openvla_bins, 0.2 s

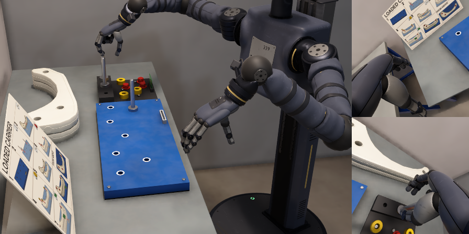R -261 -256 1952, -7 88 47, -100 -4 -6, 40, tips 15 19 124, 24 74 125, 6 74 125, -10 40 66, -21 39 59. L 82 64 1247, -1 88 47, 98 -8 16, 96, tips 15 12 123, 21 -106 124, 4 -106 125, -13 -107 122, -28 -104 102. Base. Camera 903, 1 -88 -47

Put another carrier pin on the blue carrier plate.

110 120 156 127 136 131 107 128 128 128 128 128 128 128 128 128 128 128 128 128 128 128 128 128 128 128 128 128 255 128 128 128 128 128 128 128 128 128 128 128 128 128 128 128 128 128 128
